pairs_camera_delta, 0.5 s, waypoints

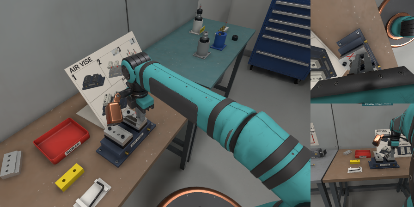R -57 50 756, -1 73 69, 63 54 -56, 12. Camera 1525, 0 -73 -68

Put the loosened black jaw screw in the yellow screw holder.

position x=+0 y=-1 z=-2 rotation rx=+0.0 ry=-50.1 rz=-47.4 grip=-12
